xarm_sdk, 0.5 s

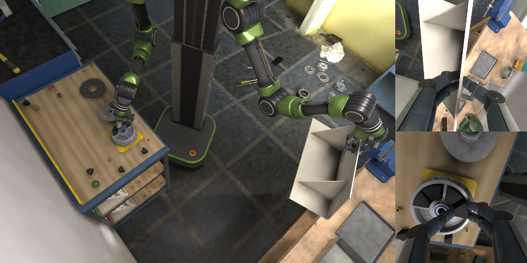R 392 -190 951, -3 1 -100, -98 20 3, 21, tips 0 -20 144, 12 18 146, -12 19 146. L 341 781 1344, 2 23 -97, 7 97 23, 0, tips 0 6 145, 12 -7 146, -12 -8 146. Base. Camera 904 296 2176, -44 -9 -89, -33 94 7
right.set_servo_cartesian([391.7, -190.2, 950.9, 178.3, 0.0, -101.3])
right.set_gripper_position(144)
right.move_thumb(0.0, -20.0, 144.5)
right.move_index(11.5, 18.3, 146.0)
right.move_middle(-11.5, 18.7, 146.3)
left.set_servo_cartesian([341.3, 781.4, 1344.5, 166.9, 0.0, 175.8])
left.set_gripper_position(0)
left.move_thumb(0.0, 6.3, 144.8)
left.move_index(11.5, -7.3, 146.0)
left.move_middle(-11.5, -7.7, 146.3)
base.move(0.0, 0.0, 0.0)

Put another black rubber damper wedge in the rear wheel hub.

right.set_servo_cartesian([391.8, -190.2, 950.6, 178.4, 0.0, -101.4])
right.set_gripper_position(168)
right.move_thumb(0.0, -22.5, 144.7)
right.move_index(11.5, 20.4, 146.1)
right.move_middle(-11.5, 20.8, 146.3)
left.set_servo_cartesian([341.1, 781.1, 1345.5, 166.9, 0.0, 175.8])
left.move_thumb(0.0, -14.8, 132.8)
left.move_index(11.5, 14.4, 133.8)
left.move_middle(-11.5, 12.4, 135.6)
base.move(0.1, 0.1, 0.0)
